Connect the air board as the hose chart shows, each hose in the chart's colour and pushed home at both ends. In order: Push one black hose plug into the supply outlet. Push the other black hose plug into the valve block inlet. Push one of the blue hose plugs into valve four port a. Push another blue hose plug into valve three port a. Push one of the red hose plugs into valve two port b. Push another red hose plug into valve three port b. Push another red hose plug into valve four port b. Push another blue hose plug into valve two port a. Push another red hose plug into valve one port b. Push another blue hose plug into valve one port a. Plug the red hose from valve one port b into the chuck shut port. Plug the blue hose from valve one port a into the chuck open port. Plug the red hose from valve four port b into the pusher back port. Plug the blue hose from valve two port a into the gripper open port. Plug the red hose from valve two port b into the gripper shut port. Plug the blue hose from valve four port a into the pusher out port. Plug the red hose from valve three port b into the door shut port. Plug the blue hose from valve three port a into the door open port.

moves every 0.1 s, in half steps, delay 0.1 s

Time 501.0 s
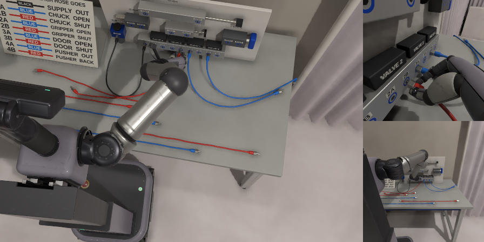C572 R493856438508570571600499490003t516527604i515548606m506538553r491537547e491769371

R499498506t502525489i504474487
R499496506t502526488i505473486
R499496509
R498498511502500501500
R500500512503500511500
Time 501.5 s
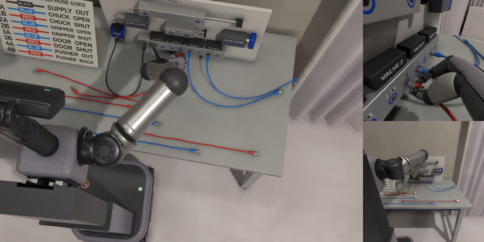C572 R493855438507570571600499490001t515528604i513547606m506538553r491537547e491769371

R500500512503500518500
R499498513502500508500
R496498514500498488500
R495498516498498473500
R492498516496498472500
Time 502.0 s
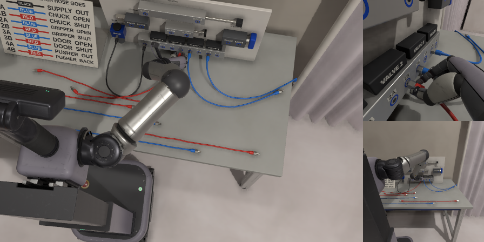C572 R493856439506570572600501490001t515529604i513548606m506538553r491537547e490769372

R495500516497500489500
R500500516502500508500
R501500514503500514500
hold
R499500513
